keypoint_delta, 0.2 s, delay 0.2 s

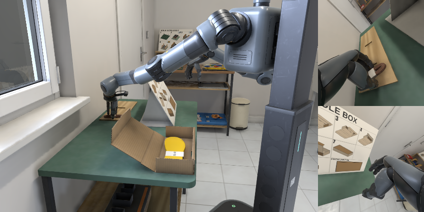R 208 283 1515, 0 100 -1, -69 1 73, 60, tips 16 8 124, 27 85 125, 6 85 125, -16 85 121. L -263 463 1355, -7 100 0, 9 1 -100, 37, tips 17 -20 124, 26 -73 124, 6 -74 125, -15 -75 121. Base. Camera 489, 0 29 96, 100 1 0

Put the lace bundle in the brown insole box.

R500500500503500497496501504t500500500i500500500m500500500r500500500 L500501501498500515501500482t500491500i499508500m500509500r501509500 B500500500
